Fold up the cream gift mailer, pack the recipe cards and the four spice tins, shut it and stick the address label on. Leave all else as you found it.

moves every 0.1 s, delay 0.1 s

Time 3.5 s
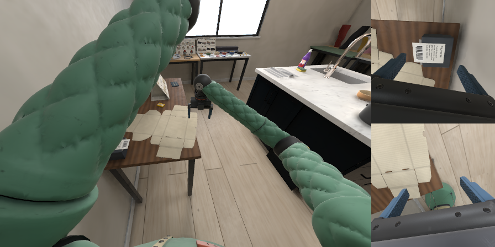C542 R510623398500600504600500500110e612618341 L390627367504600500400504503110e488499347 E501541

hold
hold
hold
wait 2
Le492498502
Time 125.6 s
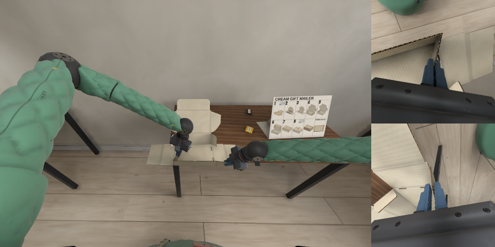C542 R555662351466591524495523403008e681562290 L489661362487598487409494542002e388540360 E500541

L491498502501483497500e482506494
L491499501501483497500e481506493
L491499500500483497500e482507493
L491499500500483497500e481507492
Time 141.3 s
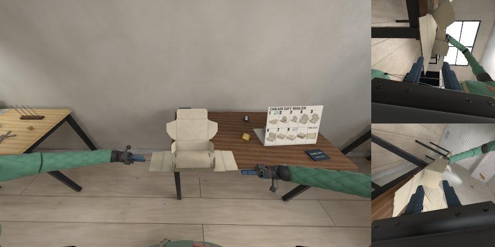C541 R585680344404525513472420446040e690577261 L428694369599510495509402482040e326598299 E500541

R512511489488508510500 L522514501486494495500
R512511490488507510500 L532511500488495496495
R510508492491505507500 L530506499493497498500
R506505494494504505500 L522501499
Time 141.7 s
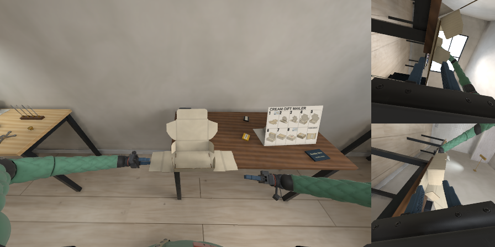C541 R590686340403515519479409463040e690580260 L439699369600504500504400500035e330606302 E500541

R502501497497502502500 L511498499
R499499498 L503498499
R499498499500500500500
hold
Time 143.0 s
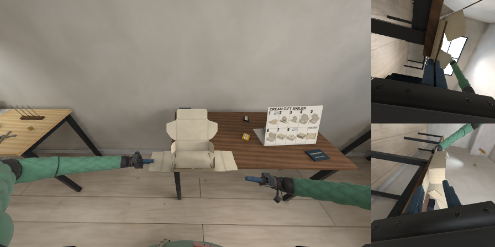C541 R591687340403513521480408466040e690581260 L442699371600504499504400500002e333607306 E500541

L502499519500507500500e520501527
L503498520500508500500
L503498519500508500500
L503498518500508500500
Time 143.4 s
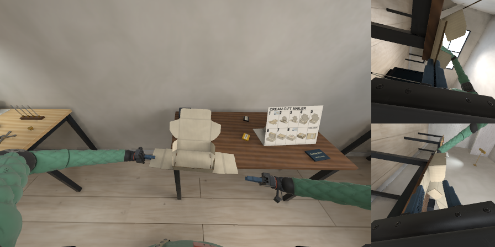C541 R591687339403513521481408466040e690581260 L443699379599504487504400499002e340607315 E500541

L504498517501508500500
L504498518501508500500
L505498518500508500500
L505499517500508500500
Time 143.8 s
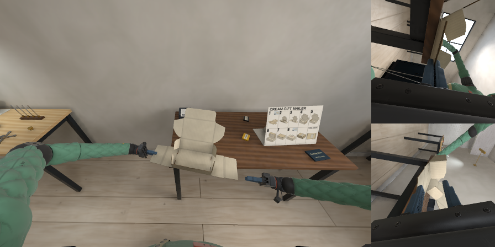C541 R591687339403513521480408466040e690581260 L444699387597504475504400498002e350608325 E500541

L506499517500508500500e531506525
L507498518500508500500e534506526
L508497518500507500500e534507523
L505498513500505500500
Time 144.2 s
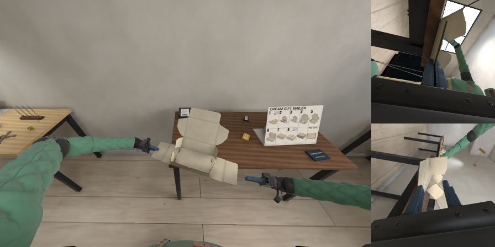C542 R591687339403513521481408466040e690580259 L447699395593504463504400498002e361609334 E500541

L503499508500504500500
L501499503
hold
hold
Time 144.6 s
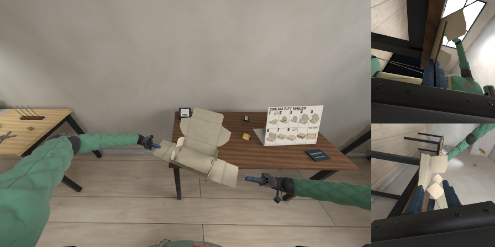C542 R590687339403513521481408466040e689581259 L448699399591504458504400498002e365610336 E500541

R498502500497502502500
R497507501494504504500
R496511501491506507500
R496513501489507508500
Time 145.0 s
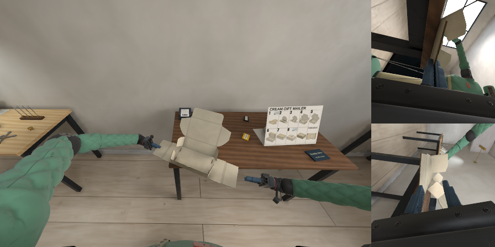C542 R590690339403510524483405472040e689584261 L448699399591504458504400498002e365610336 E500541

R496514503488507509500
R495513503488507509503
R490513505489507508500
R485511507490507507496e491519517
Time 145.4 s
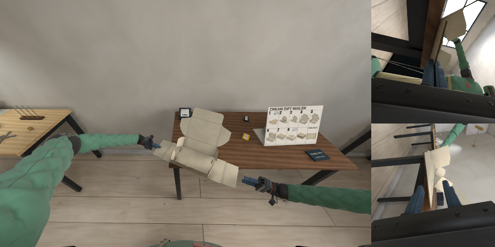C542 R588697340405502533495401491042e686591265 L448699399591504458504400498002e365610336 E500541

R478506510494504504500
R473501511498502501496
R477498509
R486498504
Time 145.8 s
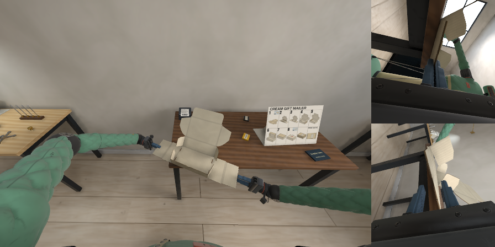C542 R578700344407500538500400499035e683596270 L448699399591504458504400498002e365610336 E500541

R494498501
hold
hold
hold
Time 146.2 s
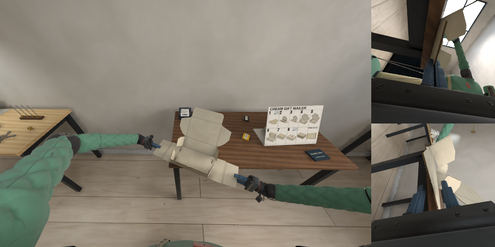C542 R576699345407500538500400499035e683596271 L448699399591504458504400498002e365610336 E500541

R499499500500500500465
hold
R499498499
hold
hold
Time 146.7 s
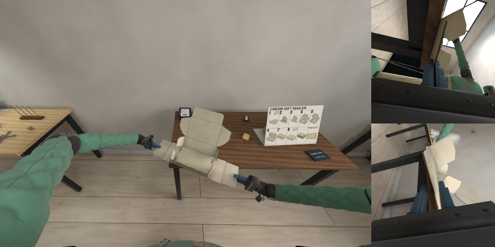C542 R576699345407500538500400499004e683596271 L448699399591504458504400498002e365610336 E500541

R499499499
hold
hold
R499496499499500498500 L499495499501500502500
R498492499498500495500 L500491499503500505500
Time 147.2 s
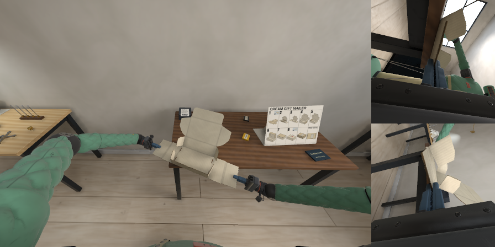C542 R576699345407501538499400499002e683596270 L448698398591505458505400497002e364609336 E500541

R498487499497500492500 L500487499504500507500
R498485500496499490500 L500485498504500509500
R497484500495499490500 L501484499505500510500
R496484500496500490500 L501485498505500510500
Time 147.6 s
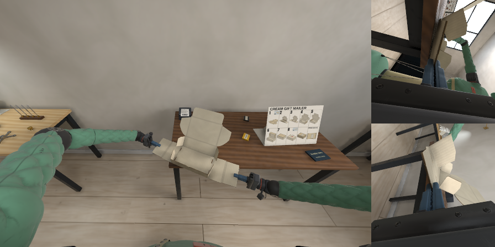C542 R576694345408516537485401505002e687588266 L448693399589520459518402491002e358599336 E500541

R496485501496500490500 L502486498505500510500e496476506
R495484502496499490500 L503485498505500509500e497475506
R495485502496500490500 L503486498504500509500
R494485503496499490500 L504486497504500510500
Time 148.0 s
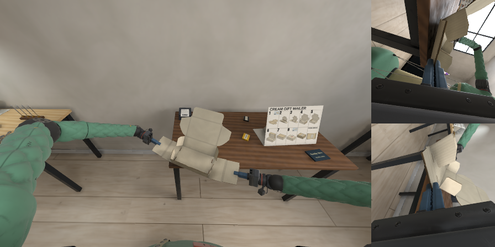C542 R576688346412532536470405512002e689580263 L449687398585536461532407485002e353587337 E500541

R493485504496499491500 L505485496505499510500
R493485505496498491500 L505486495505499509500
R494488506496498492500 L504488496504499507500
R494490507497498493500 L503489496503499506500
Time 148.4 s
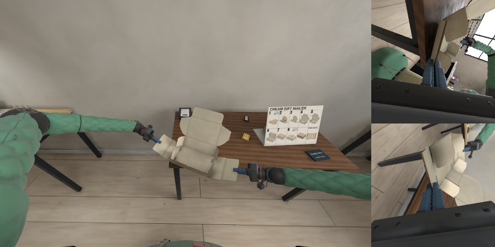C542 R574682348417546532457411517002e690573266 L450681397579550466546413479002e350576336 E500541

R495490507497498494500e495486523 L503490496503499506500
R496491508497497494500e495485524 L503491495502498506500
R496492509498497494500 L502491495502498506500
R496492509498497494500 L502491495503498506500
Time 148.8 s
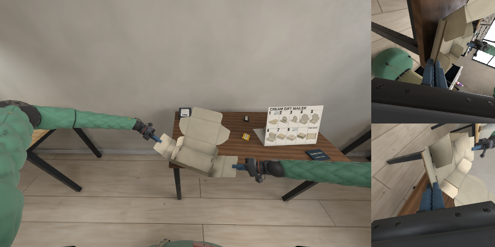C542 R573678352421555527448416519002e688565273 L452678396575559470555419478002e348568336 E500541

R496491510498497493500 L503491495503498506500
R496491511497497493500e488473538 L504491494502498506500e501492502
R496491511497496493500e488480532 L504492493502497506500e499495500
R495491511498496493500e489488525 L504492494502497507500e500497500
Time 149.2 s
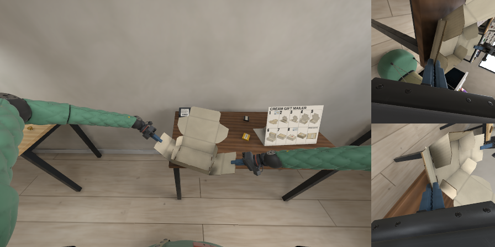C542 R572675357426564521439423520002e684553285 L453674393570567476563426477002e346561334 E500541

R495492511498496493500e490491523 L505492494502498507500e502496502
R495493512498496492500e488492525 L505493494502497507500e503495503
R493492516497495491500e485489530 L505492494502496508500e504492504
R492492517497495490500e482487533 L506491493502496509500e505490505
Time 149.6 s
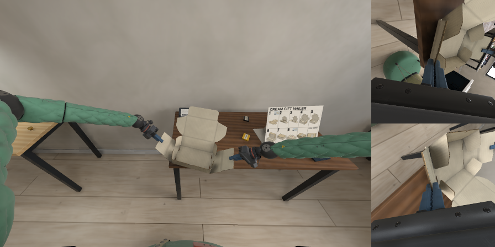C542 R571671363433573515430431518002e680547294 L455671392563576483573435479002e345556334 E500541

R492491517497495490500e481486533 L507491493502496509500e508489507
R492491517498495490500e479485534 L508491493501496509500e510487509
R492492516498495491500e479488532 L508492494501496509500e512488510
R491492516499495490500e480492529 L508492494501496510500e514488511
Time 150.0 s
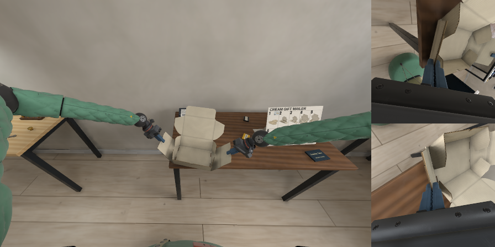C542 R568668371443582507420442515002e673540305 L459668389553584490583447483002e347549335 E500541

R491492516499495490500e481497526 L509492494501496510500e516488513
R491493516499495490500e482500525 L509492494501496509500e517489513
R491493515500495490500e482502525 L510492495500496509500e518491513
R489493514500495490500e482503525 L511493495500496510500e519495514
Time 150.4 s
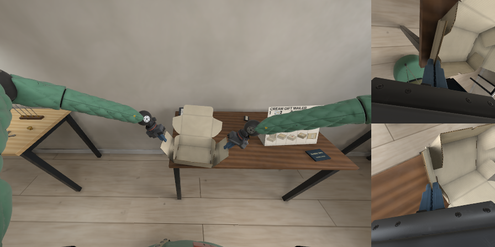C542 R564664378455589501411455510002e666537314 L463664387541591496590459488002e353539339 E500541

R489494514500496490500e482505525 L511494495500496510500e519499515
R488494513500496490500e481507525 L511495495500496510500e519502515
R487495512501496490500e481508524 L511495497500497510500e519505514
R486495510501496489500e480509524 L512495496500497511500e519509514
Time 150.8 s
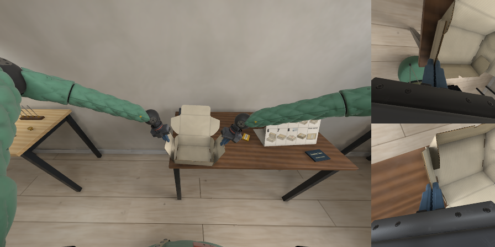C542 R559662384469595497405469504002e660538322 L468662385526596500596474493002e360536343 E500541

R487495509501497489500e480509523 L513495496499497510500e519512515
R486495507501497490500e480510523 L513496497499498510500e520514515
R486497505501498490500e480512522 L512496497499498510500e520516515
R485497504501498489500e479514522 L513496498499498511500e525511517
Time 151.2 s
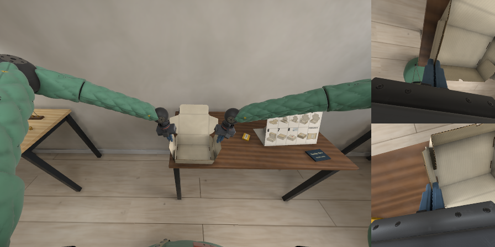C542 R554659387485599495401485500002e653541330 L474660384511599501599489498002e367539348 E500541

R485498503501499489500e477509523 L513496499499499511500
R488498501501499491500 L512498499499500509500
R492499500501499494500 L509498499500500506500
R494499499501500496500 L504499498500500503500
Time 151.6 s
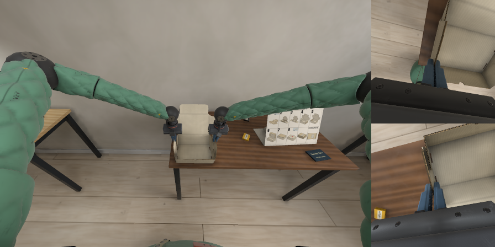C542 R549659388498600495400498499003e645541337 L479659384497600500600503499002e378537354 E500541

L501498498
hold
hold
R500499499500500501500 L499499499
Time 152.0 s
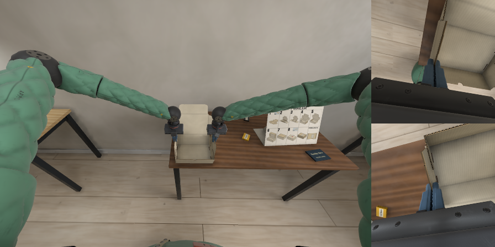C542 R548659388500600496400500499002e644541338 L479659384496600500600504499002e379537354 E500541

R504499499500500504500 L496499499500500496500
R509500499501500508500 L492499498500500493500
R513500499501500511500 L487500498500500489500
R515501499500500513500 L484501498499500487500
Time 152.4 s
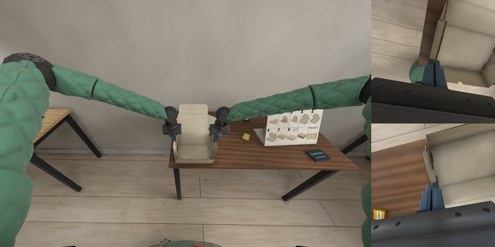C542 R552659388490599496400490499002e651544332 L476659384505600501600495499002e371539350 E500541

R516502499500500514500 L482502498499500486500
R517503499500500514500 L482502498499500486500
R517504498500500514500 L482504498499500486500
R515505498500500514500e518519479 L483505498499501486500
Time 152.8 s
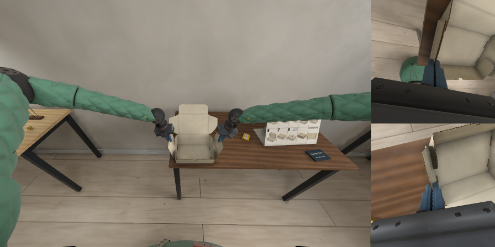C542 R560661388470595496405470499002e664551319 L469661384525597500597475499002e354548340 E500541

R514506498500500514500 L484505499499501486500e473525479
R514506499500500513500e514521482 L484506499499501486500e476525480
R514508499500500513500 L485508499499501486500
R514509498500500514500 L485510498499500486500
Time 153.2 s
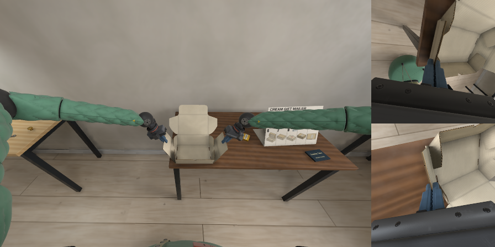C542 R566665388452588497412452499002e672558308 L462664385545589500589455499002e341557330 E500541

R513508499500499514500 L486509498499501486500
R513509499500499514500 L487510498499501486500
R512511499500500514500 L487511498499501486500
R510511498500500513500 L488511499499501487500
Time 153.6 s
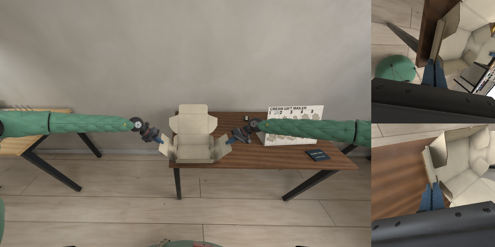C542 R572670389435576497424434499002e677568299 L456669385562578500578438499002e332570319 E500541

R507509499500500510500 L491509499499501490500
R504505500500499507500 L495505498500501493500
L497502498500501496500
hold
